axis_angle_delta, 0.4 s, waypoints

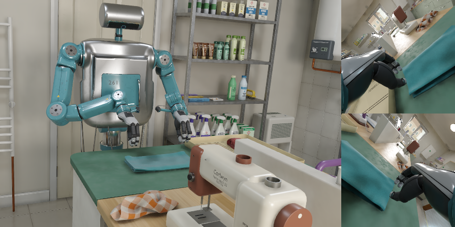R 437 -40 953, 26 0 -97, 97 2 26, 26, tips 15 26 124, 21 67 125, 4 67 126. L 434 202 953, 26 1 -97, -97 -2 -26, 26, tips 15 -26 124, 21 -67 125, 4 -67 125. Base. Camera 1829 -559 1417, -88 43 -21, 43 90 7

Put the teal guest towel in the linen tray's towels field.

right position: 4.3 0.0 0.4; rotation: -0.02 1.00 0.00 9.9; thumb: 0.0 0.0 0.0; index: 0.0 0.0 0.0; middle: 0.0 0.1 -0.1
left position: 4.5 0.3 0.4; rotation: -0.04 1.00 -0.01 10.1; thumb: 0.0 0.0 0.0; index: 0.0 -0.1 0.0; middle: 0.0 -0.1 0.0
base: 0.0 0.0 0.0
